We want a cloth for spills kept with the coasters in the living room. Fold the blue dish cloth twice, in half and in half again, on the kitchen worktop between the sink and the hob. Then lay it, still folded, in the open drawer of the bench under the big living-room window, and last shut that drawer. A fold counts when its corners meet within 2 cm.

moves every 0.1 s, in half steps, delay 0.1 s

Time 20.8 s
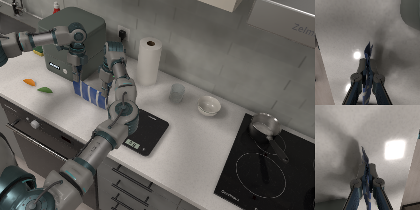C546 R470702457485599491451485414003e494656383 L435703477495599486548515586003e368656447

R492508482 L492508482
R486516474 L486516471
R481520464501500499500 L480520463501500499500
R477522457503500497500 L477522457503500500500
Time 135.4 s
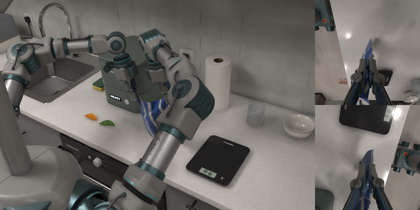C534 R503661486517598493463500407002e517613412 L470669508516598489557500582002e384616497

R513520502508526516500 L507488510513500517500
R510518503508522513500 L507490507512500514500
R506512502506516509500 L506492505509500511500
R504508501505512506500 L503494502505500506500
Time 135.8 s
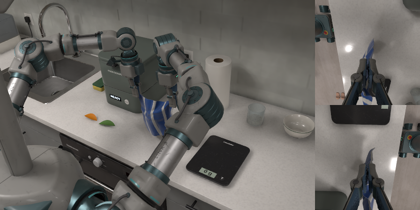C534 R506667487505600496446499416002e521617411 L472667511504600497557500582002e391614495

L500494500503500502500
hold
hold
hold
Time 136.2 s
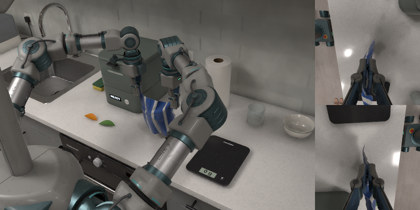C534 R506667488503600497443499418002e522618411 L472667511502600499557500582002e392613494

hold
L500498497
R498498499
L498498499
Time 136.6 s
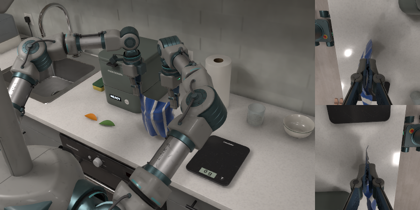C534 R506667488503600497443499418002e522618411 L472667511502600499557500582002e392613494

hold
hold
hold
hold
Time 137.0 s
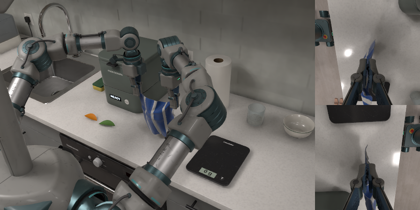C534 R506668488503600497443499418002e522618411 L472667512502600499557500582002e392613494

hold
hold
hold
R502500501499500502500 L502500501499500502500
